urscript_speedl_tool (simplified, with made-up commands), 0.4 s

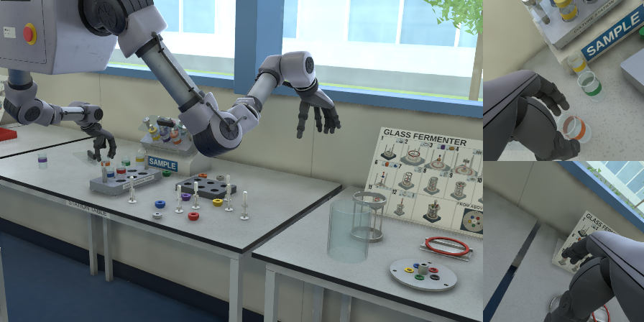R 212 322 1477, 0 100 0, 68 0 74, 96, tips 15 -12 123, 26 105 124, 5 106 125, -16 106 122, -40 102 103. L -528 560 2002, -1 100 0, -50 0 -87, 45, tips 15 -17 124, 23 -77 126, 5 -77 125, -11 -40 66, -27 -38 60. Base. Camera 1425, 1 27 96, 100 -3 0

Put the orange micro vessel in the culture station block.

right: speedl(in_tool([0.000, 0.000, 0.000, 0.00, 0.00, 0.00]), a=5)
right: rq_move(0)
right: set_thumb([0.000, 0.000, 0.000])
right: set_index([0.000, 0.000, 0.000])
right: set_middle([0.000, 0.000, 0.000])
right: set_ring([0.000, 0.000, 0.000])
right: set_little([0.000, 0.000, 0.000])
left: speedl(in_tool([-0.001, -0.002, 0.020, 0.00, 0.00, 0.00]), a=5)
left: rq_move(134)
left: set_thumb([0.000, 0.000, 0.000])
left: set_index([0.000, 0.000, 0.000])
left: set_middle([0.000, 0.000, 0.000])
left: set_ring([0.000, 0.000, 0.000])
left: set_little([0.000, 0.000, 0.000])
set_base([0.000, 0.000, 0.000])
